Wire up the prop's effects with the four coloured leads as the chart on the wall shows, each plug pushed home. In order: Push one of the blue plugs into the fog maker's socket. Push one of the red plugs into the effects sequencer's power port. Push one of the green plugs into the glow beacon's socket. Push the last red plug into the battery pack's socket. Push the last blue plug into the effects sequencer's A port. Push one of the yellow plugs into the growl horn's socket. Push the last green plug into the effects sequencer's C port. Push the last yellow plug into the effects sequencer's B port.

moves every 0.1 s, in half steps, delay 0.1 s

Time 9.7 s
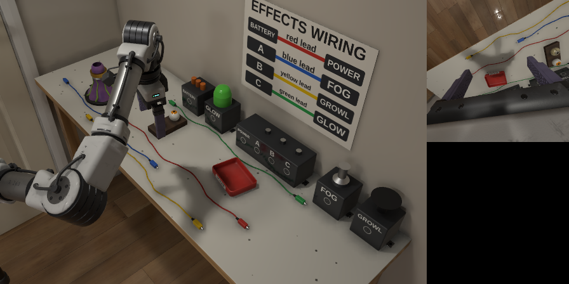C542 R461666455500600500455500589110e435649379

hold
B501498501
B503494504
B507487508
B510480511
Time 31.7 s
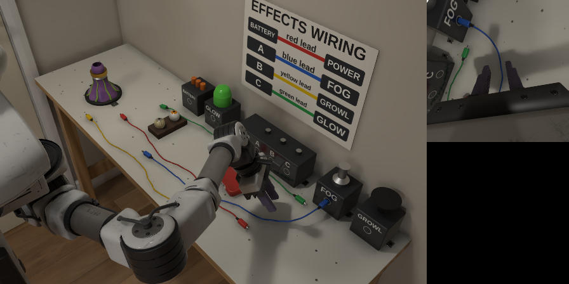C542 R536710426548586485469501405032e475646350

R435520497501560502500
R436528498501558502500
R443532499499550503500
R457536498498536501500
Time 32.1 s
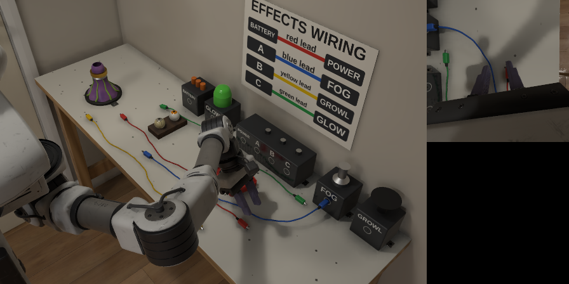C542 R523715425538587467433501425032e480645357

R471528498500520500505
R486514499500508500500
hold
hold
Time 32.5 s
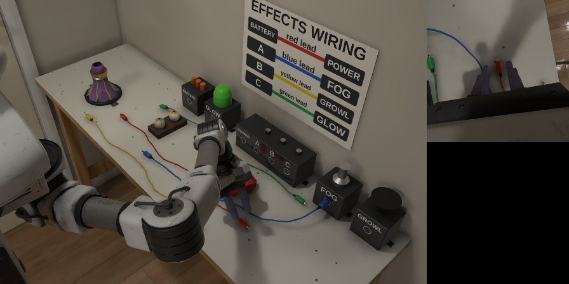C542 R517719424533586462424500435032e482647360

R502500499500500500505
R502500499500500500497
hold
hold
R501518502501500502483
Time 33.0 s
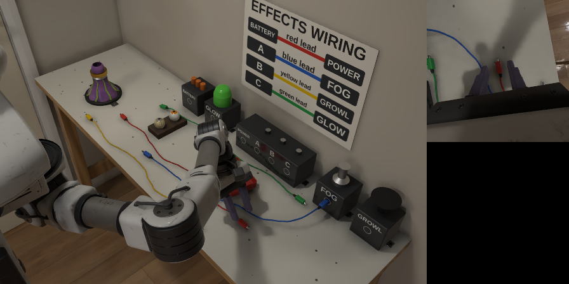C542 R518719424533586462424500435037e482647360

R501536502
R501540502500500500500
R501532502
R501522502
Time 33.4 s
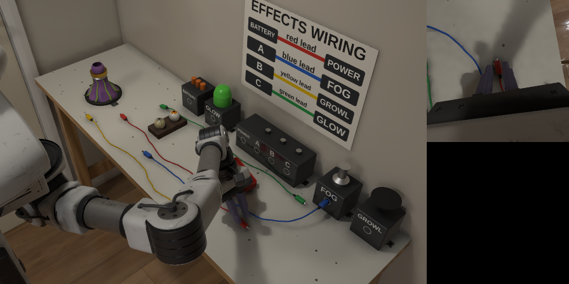C542 R518725424532587462424500435020e484650361

R500514500500500500480
hold
hold
hold
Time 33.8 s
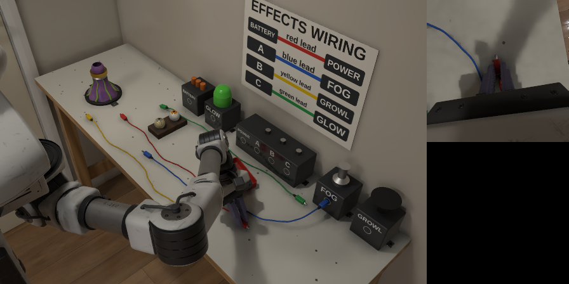C542 R518728425533587462424500435012e484652361

R497500499
R499484498
R500466500
R502454499
R500458500
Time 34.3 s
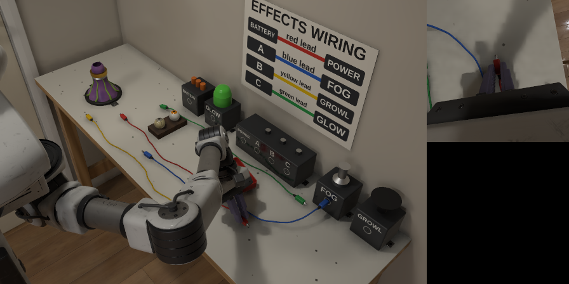C542 R518723425533587462424500435012e484650361

R500474500
hold
hold
hold
R499488517500490500500
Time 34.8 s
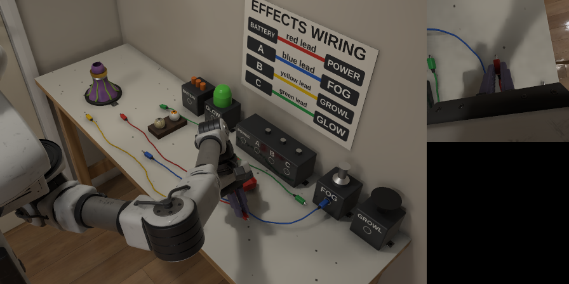C542 R518719425533587462424500435012e482647360

R498474536500478500500
R495466559500462500500
R492468572500452500500
R491476580500446500500
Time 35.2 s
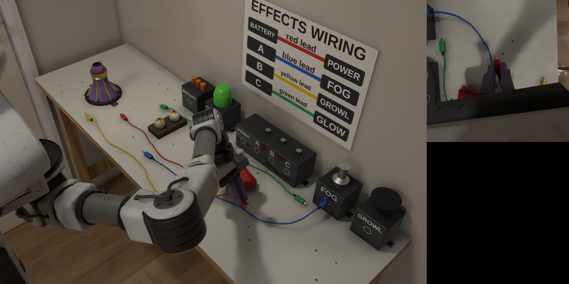C542 R517713433539587469438500421012e483645363

R492484581500444500500
R494492580502442499500
R493498579503442501500
R494500576501442502500
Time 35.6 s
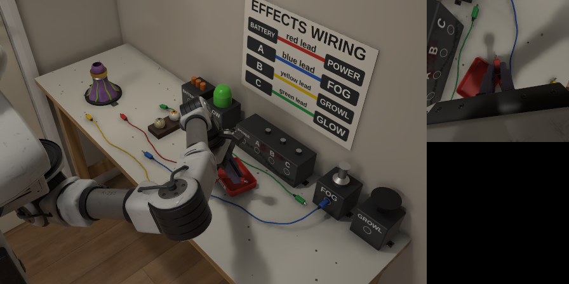C542 R516710450549586487475500403012e485643368

R494502576500442500500
R494500576502442499500
R493500574502442499500
R492502577500442500500
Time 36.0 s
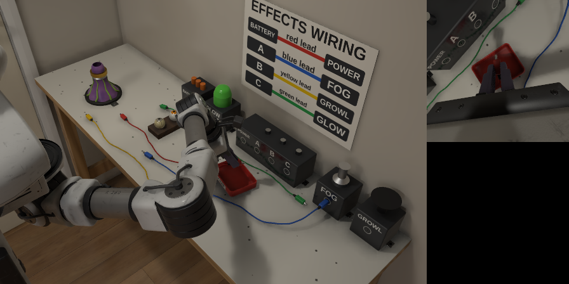C542 R514711466549587508516500401012e487646371

R492508581500444500500
R493520583501444502500
R496532579501448502500
R504534565502462499500
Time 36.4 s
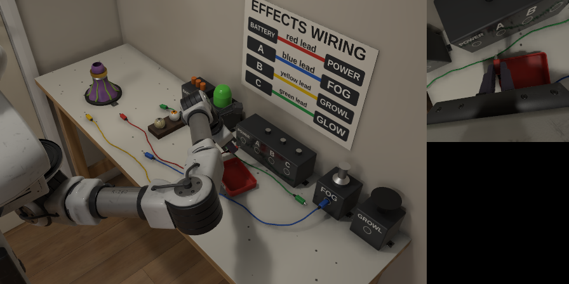C542 R513713483542587526554500416012e490651377

R511526547502480499500
R510514524500492500500
R505504509
hold
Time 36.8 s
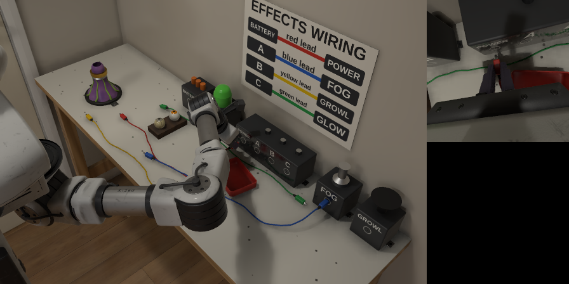C542 R514718491538587532565500424012e493656382

hold
R508500505
R515500510
R517502513
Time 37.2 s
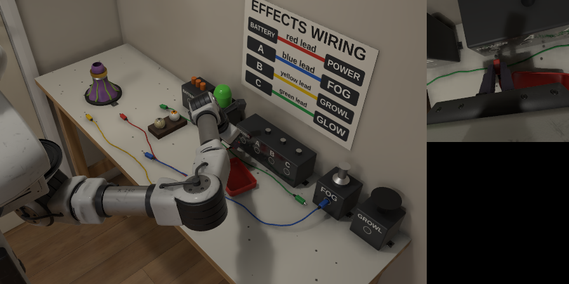C542 R515718492538587532565500424012e493656383

R514500512
R514500512
R517500513
R514500512
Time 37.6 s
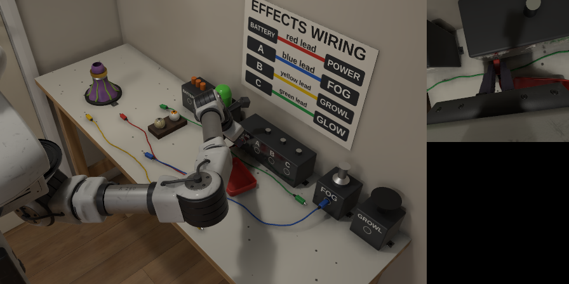C542 R518718494537587532565500424012e494657385

R514502512
hold
hold
R505502504
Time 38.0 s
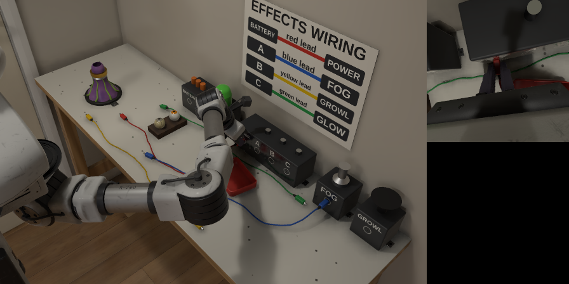C542 R518718494537588531565500424012e494657387

R500502500
R497502499
hold
hold
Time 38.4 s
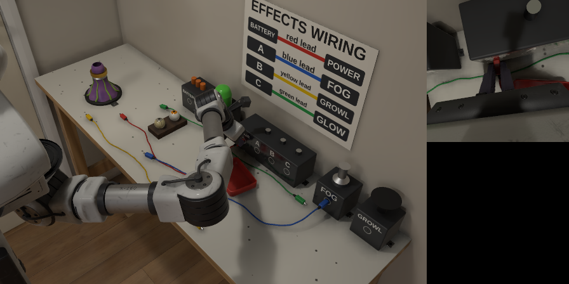C542 R518718494538587532565500424012e494657386

R497502499500500500515
R497502499500500500512
hold
hold
hold
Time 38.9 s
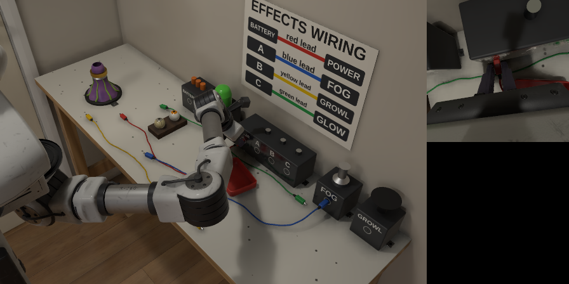C542 R518718494538587532565500424023e494657386

hold
R499496498
R488482495
R473466497500496500504
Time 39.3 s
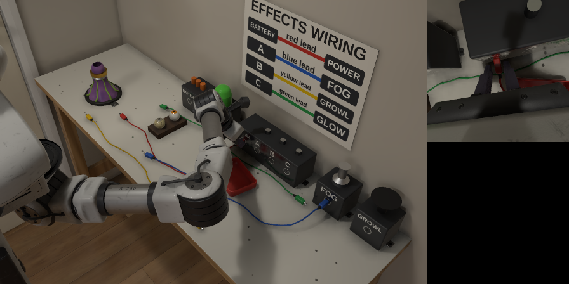C542 R518718494538587532565500424024e494657385

R447460520500480500500
R426464548500462500503
R413478573500450500500
R412492580500446500500
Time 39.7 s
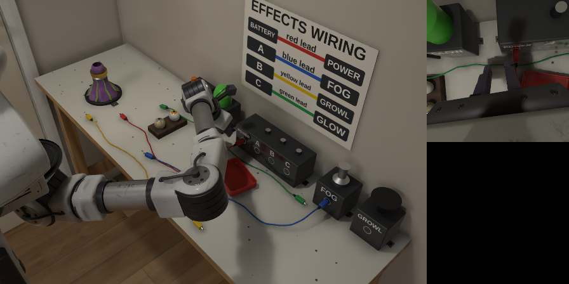C542 R506710500532587539578499437028e493653386

R414498583501444502500
R420500580501442502500
R425502577500442500503
R428502575500444500504
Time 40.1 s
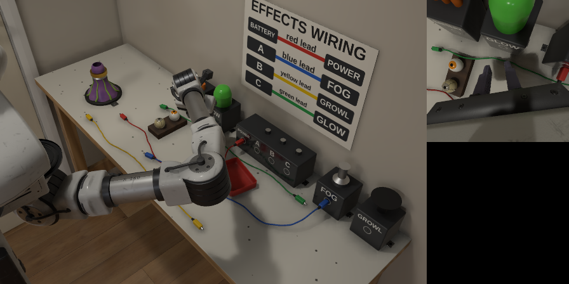C542 R488710517513587548596500474027e495656398

R428500575500444500500
R427500573501444502506
R425502577501442502500
R423506578502444499500
